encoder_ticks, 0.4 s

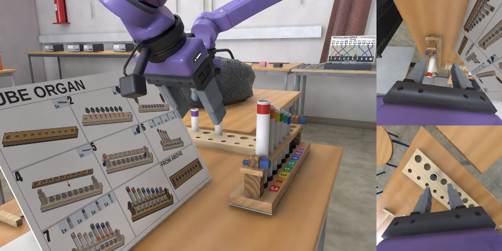R joints 99 28 50 64 86 68 49, 649 -270 146, 15 -10 -98, -58 -82 0, 41. L joints 111 76 53 126 -48 -62 -45, 380 180 216, -7 -57 -82, 99 -11 0, 62. Torso joints 814. Base. Camera 117 603 330, 54 -80 -27, -83 -55 -2
3179,2367,2613,2781,3026,2822,2604,41,3307,2913,2650,3482,1508,1346,1530,62,814,0,0,2048

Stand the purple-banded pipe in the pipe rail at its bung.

3091,2302,2639,2606,3055,2800,2488,42,3307,2913,2650,3482,1508,1346,1530,62,814,0,0,2048
